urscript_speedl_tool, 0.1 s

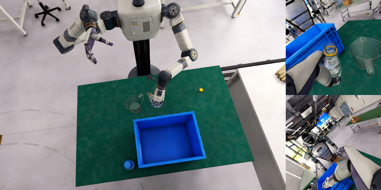R -238 679 524, 75 24 -62, -64 4 -77, 96, tips 15 -12 123, 21 106 124, 4 106 125, -13 107 122, -28 104 102. L 16 1185 454, -18 98 0, 23 4 97, 47, tips 16 -14 124, 21 -75 126, 4 -79 126, -13 -74 122, -28 -72 109. Camera 1350, -5 92 39, 100 6 0

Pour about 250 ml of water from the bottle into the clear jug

speedl(in_tool([0.000, 0.000, 0.000, 0.00, 0.00, 0.00]), a=5) # right
rq_move(0) # right
set_thumb([0.000, 0.000, 0.000]) # right
set_index([0.000, 0.000, 0.000]) # right
set_middle([0.000, 0.000, 0.000]) # right
set_ring([0.000, 0.000, 0.000]) # right
set_little([0.000, 0.000, 0.000]) # right
speedl(in_tool([0.047, -0.030, 0.000, -0.01, -0.60, 0.09]), a=5) # left
rq_move(169) # left
set_thumb([0.000, 0.000, 0.000]) # left
set_index([0.000, 0.000, 0.000]) # left
set_middle([0.000, 0.000, 0.000]) # left
set_ring([0.000, 0.000, 0.000]) # left
set_little([0.000, 0.000, 0.000]) # left
